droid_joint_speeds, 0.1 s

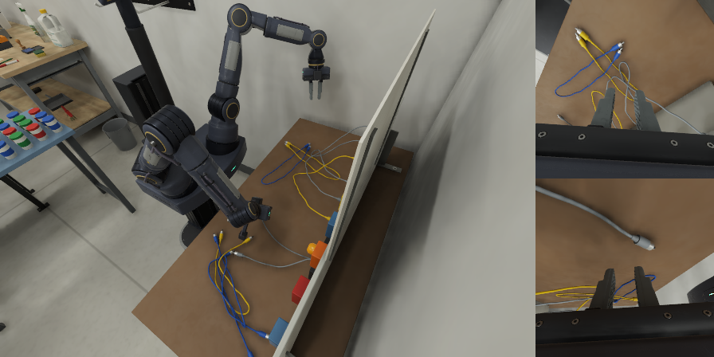R joints -17 46 -24 108 49 50 -141, 414 -57 865, -14 63 -77, -98 -22 0, 25. L joints 80 12 49 87 -9 74 -89, 379 464 1058, 17 -25 -95, 83 55 0, 25. Torso joints 513. Base. Camera 753 -469 1652, -39 53 -76, 85 53 -6

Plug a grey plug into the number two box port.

[0.00, 0.24, 0.02, -0.37, -0.45, 0.46, -0.17, 0.78, 0.00, 0.00, 0.00, -0.01, 0.00, 0.01, 0.00, 0.78, -0.003, 0.000, 0.000, 0.00]
